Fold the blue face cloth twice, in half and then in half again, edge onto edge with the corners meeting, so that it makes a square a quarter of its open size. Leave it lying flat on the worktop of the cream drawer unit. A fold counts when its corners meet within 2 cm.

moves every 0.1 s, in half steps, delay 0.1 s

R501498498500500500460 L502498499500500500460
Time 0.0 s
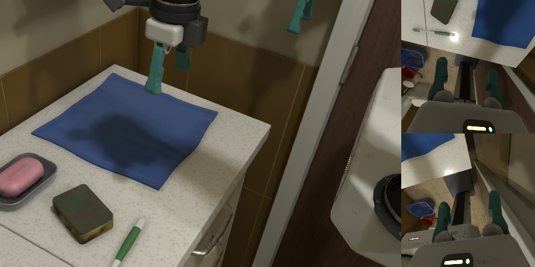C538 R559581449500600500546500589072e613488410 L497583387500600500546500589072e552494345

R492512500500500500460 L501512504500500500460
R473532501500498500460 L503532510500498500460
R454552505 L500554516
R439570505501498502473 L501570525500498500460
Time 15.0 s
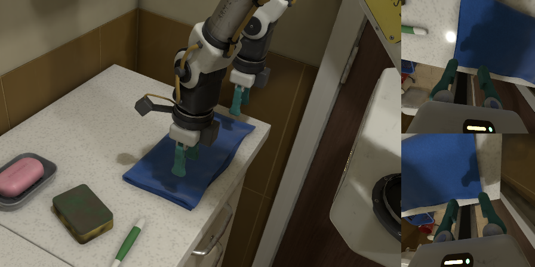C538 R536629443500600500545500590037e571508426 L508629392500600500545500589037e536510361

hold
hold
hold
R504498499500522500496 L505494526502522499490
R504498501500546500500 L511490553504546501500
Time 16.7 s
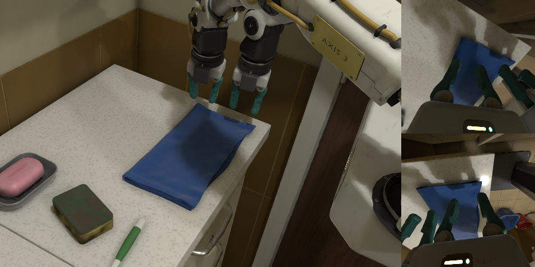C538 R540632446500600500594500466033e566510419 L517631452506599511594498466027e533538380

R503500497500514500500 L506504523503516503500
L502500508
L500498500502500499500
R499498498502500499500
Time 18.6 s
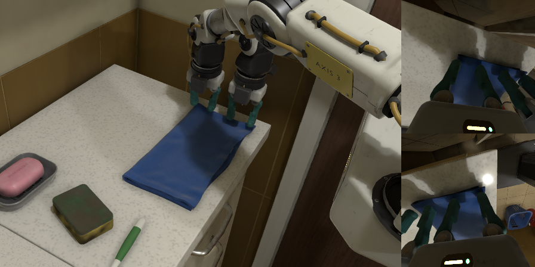C538 R540641446501600500590500457033e561518422 L518640457507599512590499456027e535552384

R496510499 L509510493
R488504503 L514504490500500500500
R488504503
R496504501 L501500496
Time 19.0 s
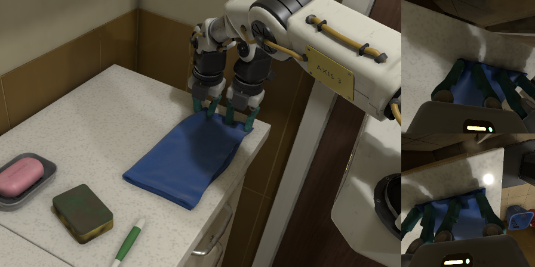C538 R539644447499600501590501457021e559520423 L520644456506599513590500456006e535553384

hold
hold
L499500498
hold
hold
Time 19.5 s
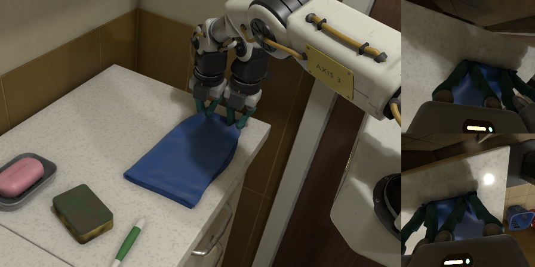C538 R538645447499600501590501456004e559521423 L520645456506599513590500456004e535552384

R503498495 L499496496
R499476488503500497500 L495476489504500499500
R491452475507500494500 L488452479508500498500
R482430457510500493500 L479428460511500495500
R476418442512500492500 L472416444512500492500
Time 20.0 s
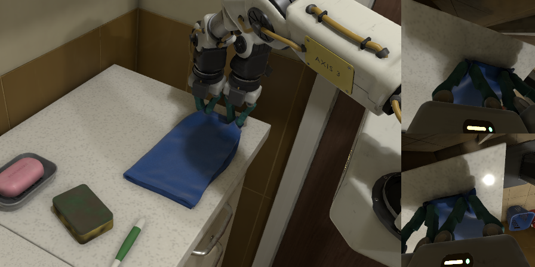C538 R537640446501600503590500456004e560518418 L519640454507599515590500456004e533546382

R470420430512500492500 L466418431512500492500e453424422
R467432426512500492500 L464430431511500495500
R478460450 L474458453507500496500
R493486481503500497500
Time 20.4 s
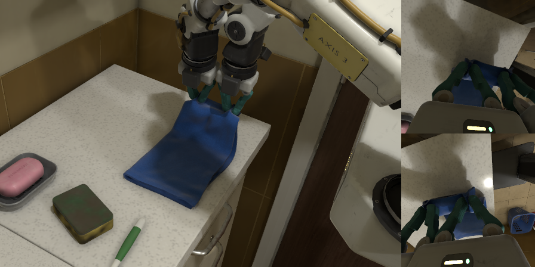C538 R531626434504599510590501456004e566511397 L514626443511597523590500457004e524530367

L498496501
hold
hold
hold
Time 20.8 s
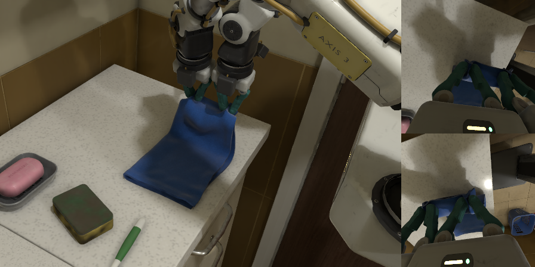C538 R529623431506599513590500456004e566511395 L511623440512596525590499457004e523528364

R485492463505500496500e500510463 L484492465506500498500
R468488430509500495500e503520435 L465488435510500497500
R459496414511498495500 L456496417511500495500
R459512414510498493500 L456510417511500495500
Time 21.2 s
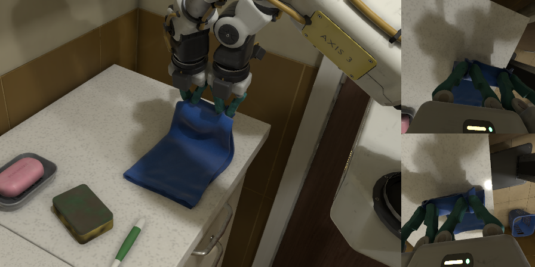C538 R526622424507598516590500456004e567512388 L508622433513595528590500457004e521526358

R464532425510500493500 L461530428511500495500
R469548434511500495500 L466546437511500495500
R476558444511500495500 L473554449511500495500
R483558455509500495500 L479556460511500495500
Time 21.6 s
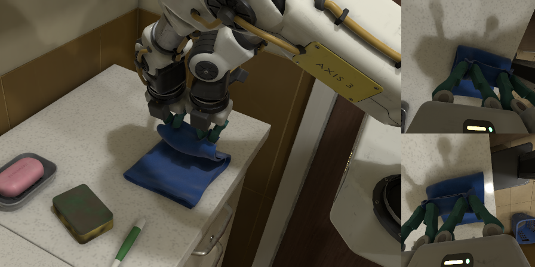C538 R517628408512596524590500456004e565523376 L500628418517592535590500456004e513529344

R489548470508500498500 L486546473510500497500
R495536481508500498500 L491534482508500498500
R501520489 L498518492
L499504498
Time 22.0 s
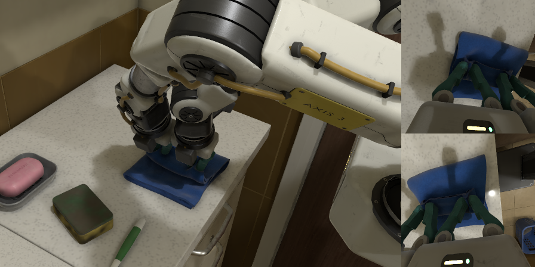C538 R514638401515594530590500456004e562535371 L497638411521589541590499456004e509538337

hold
R504500499 L501498502502498501500
L501498502
hold
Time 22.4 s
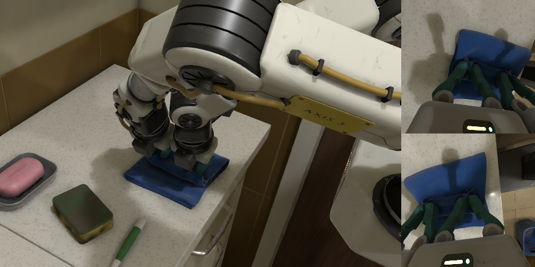C538 R514639401515594531590501456004e562536371 L497639411521588542590500456004e508539336

hold
R504498499499498498536 L501496502500500500536
hold
R504500499500500500500
